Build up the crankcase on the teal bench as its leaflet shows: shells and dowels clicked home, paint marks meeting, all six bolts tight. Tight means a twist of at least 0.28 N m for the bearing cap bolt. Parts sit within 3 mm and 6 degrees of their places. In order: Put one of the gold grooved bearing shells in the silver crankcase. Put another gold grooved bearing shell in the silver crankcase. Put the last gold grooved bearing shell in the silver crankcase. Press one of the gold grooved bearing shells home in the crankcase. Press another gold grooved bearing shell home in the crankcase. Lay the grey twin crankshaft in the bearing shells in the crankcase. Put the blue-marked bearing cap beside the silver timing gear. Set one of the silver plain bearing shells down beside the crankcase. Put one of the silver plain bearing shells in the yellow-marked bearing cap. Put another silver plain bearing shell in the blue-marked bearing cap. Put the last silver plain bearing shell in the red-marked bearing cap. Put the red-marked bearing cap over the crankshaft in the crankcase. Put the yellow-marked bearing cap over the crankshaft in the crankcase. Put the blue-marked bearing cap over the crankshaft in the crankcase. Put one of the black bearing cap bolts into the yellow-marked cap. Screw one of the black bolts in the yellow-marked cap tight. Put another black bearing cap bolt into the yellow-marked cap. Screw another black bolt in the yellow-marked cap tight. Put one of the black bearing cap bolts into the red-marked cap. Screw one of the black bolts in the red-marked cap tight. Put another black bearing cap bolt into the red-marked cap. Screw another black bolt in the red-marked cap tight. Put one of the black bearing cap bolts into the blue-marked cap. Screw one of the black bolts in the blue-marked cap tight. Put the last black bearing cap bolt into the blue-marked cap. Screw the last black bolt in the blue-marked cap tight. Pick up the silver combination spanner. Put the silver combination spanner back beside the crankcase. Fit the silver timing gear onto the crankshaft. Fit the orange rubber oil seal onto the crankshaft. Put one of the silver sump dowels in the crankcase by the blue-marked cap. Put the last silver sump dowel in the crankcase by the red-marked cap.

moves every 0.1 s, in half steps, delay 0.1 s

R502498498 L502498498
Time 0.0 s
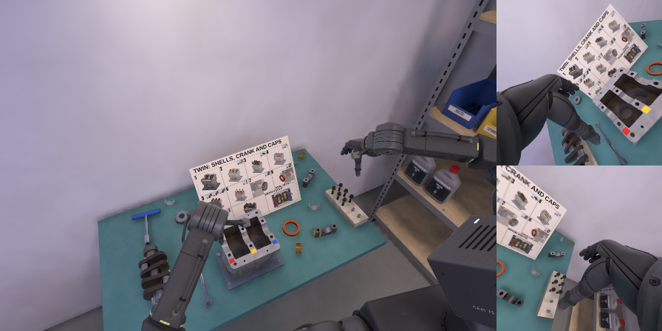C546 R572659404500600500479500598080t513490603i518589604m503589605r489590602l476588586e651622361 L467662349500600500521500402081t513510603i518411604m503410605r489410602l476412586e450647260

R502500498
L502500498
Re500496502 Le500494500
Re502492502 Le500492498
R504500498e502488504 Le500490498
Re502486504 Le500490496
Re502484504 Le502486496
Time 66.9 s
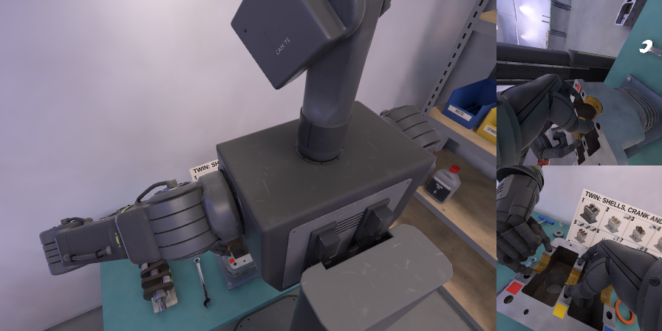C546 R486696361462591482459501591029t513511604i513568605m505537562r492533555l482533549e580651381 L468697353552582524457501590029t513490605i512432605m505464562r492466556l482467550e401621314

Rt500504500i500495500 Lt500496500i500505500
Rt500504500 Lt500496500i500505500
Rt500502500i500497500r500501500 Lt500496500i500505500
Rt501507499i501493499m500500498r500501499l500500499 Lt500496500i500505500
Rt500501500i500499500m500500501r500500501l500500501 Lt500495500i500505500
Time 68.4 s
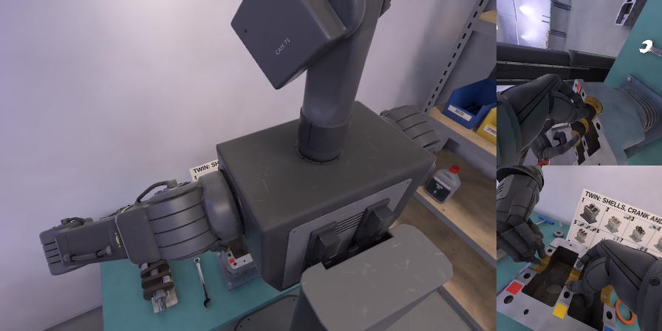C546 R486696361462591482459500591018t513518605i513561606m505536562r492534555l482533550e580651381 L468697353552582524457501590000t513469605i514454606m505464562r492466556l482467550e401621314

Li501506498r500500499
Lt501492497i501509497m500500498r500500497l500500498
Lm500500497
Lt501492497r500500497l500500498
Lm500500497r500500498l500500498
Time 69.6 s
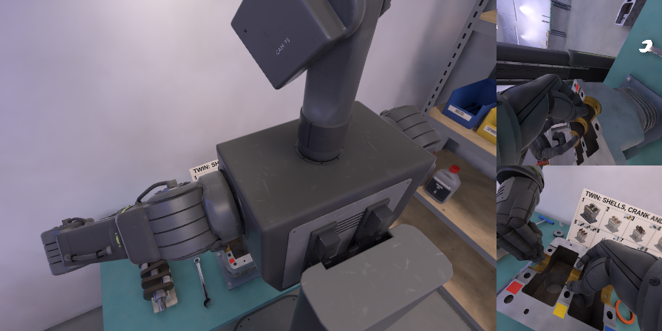C546 R485696361462591482459500591018t513518605i513561606m505536562r492534555l482533550e580651381 L468698353552582524457501590000t512466605i514458605m505463555r492466549l482466544e402621314

R502504500 L504510498
R502504500 L502512498
R502504500 L502512498e502500508
R502504498 L504510498
R502504498 L504510498
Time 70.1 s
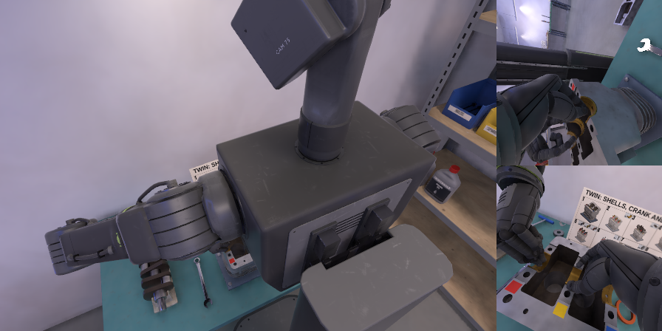C546 R485697361462591482459501591018t513518605i513561606m505536562r492534555l482533550e580651381 L468700353552582524457501590000t512466605i514458605m505463554r492465548l482466544e402623315

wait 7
Rt499501499
hold
R502500500
R502498500
R502496500t499500500 L500500498
R502494500
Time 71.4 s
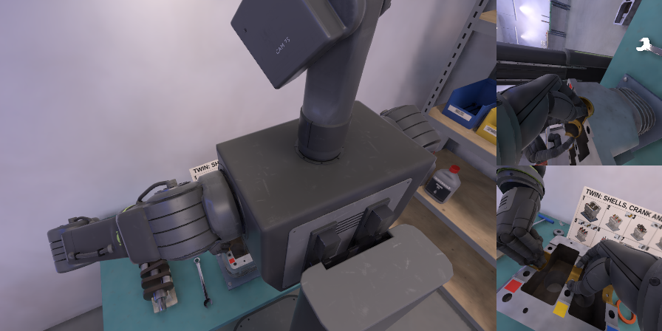C546 R486698361462591482459501591017t513519604i513561606m505536562r492534555l482533550e580651381 L468702353552582524457501590000t512466605i514458605m505463554r492465548l482466544e403623315

R500494502 L502502498
hold
R500498502t501500501
R500502502 L502502500i501508497
R500504502
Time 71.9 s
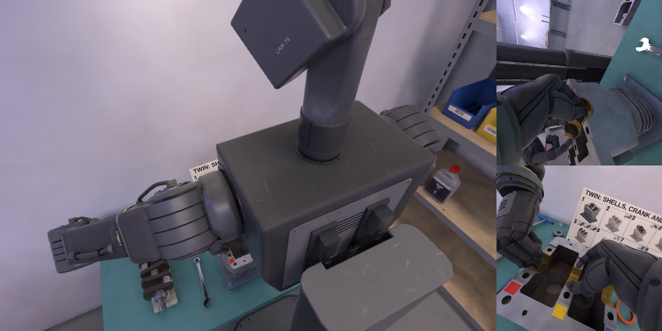C546 R485697362462591482459500591017t512518604i513561606m505536562r492534555l482533550e580651381 L468702353552582524457501590000t512466605i514458605m505463554r492465548l482466544e403623315

R502506500
R502504500
hold
L502500498
hold
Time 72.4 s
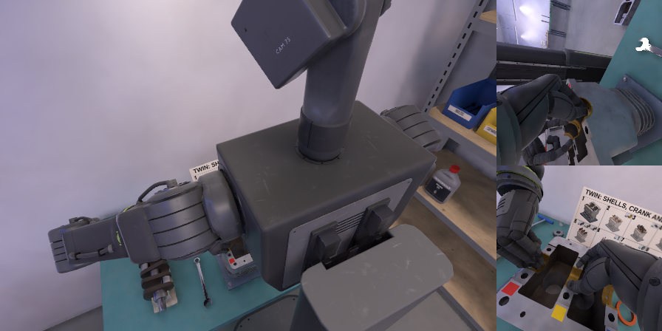C546 R485698362462591483459500591017t513519605i513561606m505536562r492534555l482533550e580651381 L468702353552582524457501590000t512466605i514458605m505463554r492465548l482466544e403623316

hold
hold
R502502498i499500500
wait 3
R502500498i499500499 L502502498
R504498498
R504496496 L502504498
hold
R502496496i500500501
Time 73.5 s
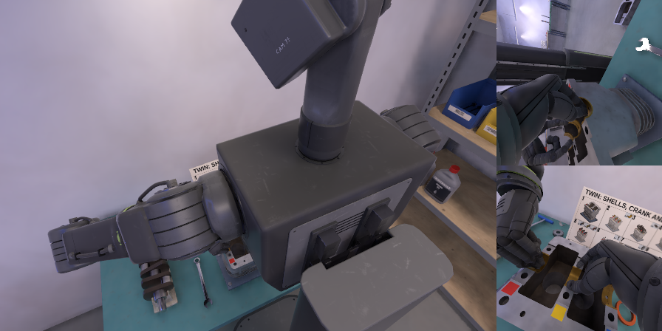C546 R485698362462591482459500591017t513519605i512560605m505536562r492534555l482533550e580651381 L468702353552582524457501590000t512466605i514459605m505463554r492465548l482466544e403623315

hold
hold
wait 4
Rt499506500i500493500
hold
Rt500506500i501493500
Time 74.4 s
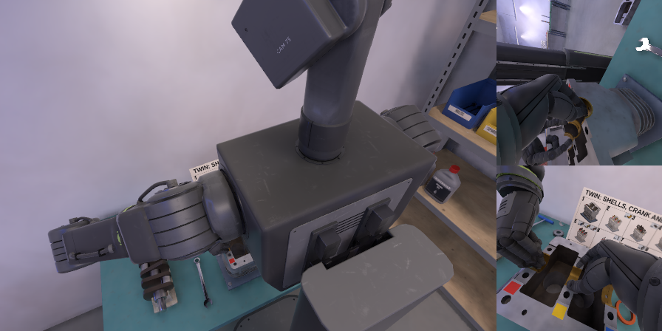C546 R485697362462591482459500591015t513520605i512559606m505536562r492534555l482533550e580651381 L468702353552582524457501590000t512467605i514459605m505463554r492465548l482466544e403623315

Rt500506500i501493500
Rt500506500i501493500
Rt500506500i501493500
Rt500506499i501493499
Rt500506499i500494499
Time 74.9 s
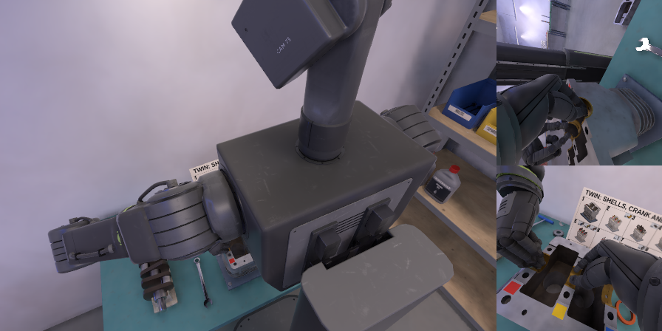C546 R485697362462591482459500591000t512529605i514548606m505536562r492534555l482533550e580651381 L468702353552582524457501590000t512467605i514459605m505463554r492465548l482466544e403623315

Rt500505500
Rt500504500i500498500
Rt501504499i501495499l500500499
Rt501508497i502490497m500500498r500500498l500500498
Rt501508497m500500497
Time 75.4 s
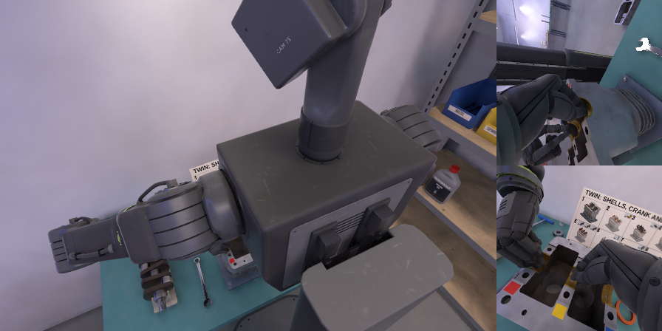C546 R485697362462591482459500591000t512534605i514544606m505536562r492534555l482533550e580651381 L468702353552582524457501590000t512467605i514459605m505463554r492465548l482466544e403623315

Ri501491497r500500497l501500498
Rm500500497l501500498
Rr500500498
R502504500m500500497r500500498l500500498
R502508500r500500498l500500498
R502512498m500500498r500501498
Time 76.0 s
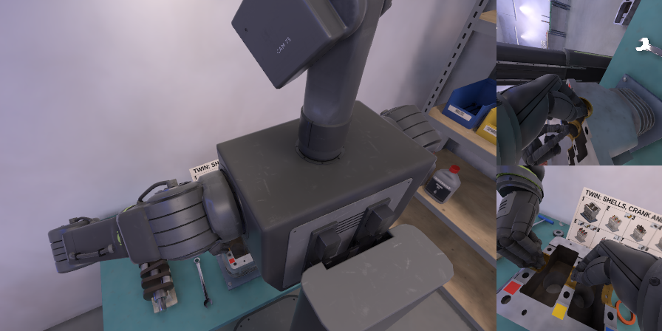C546 R485697362462591482459500591000t512534605i514542605m505537557r492534551l482533546e580651381 L468702353552582524457501590000t512467605i514459605m505463554r492465548l482466544e403623315

R502514498m500501499l500501499
R502514498
R502516500r500501499
R502514498 Lt501491497
R502514498
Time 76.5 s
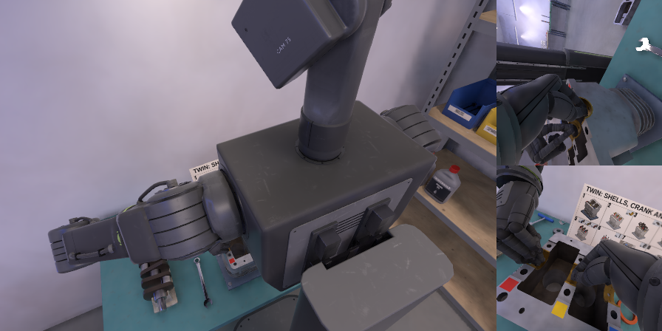C546 R486700362462591482459500591000t512534605i514542605m505537555r492535549l482534545e580651380 L468702353552582524457501590000t512467605i514459605m505463554r492465548l482466544e403623315

R502512498
hold
R502506498
hold
hold
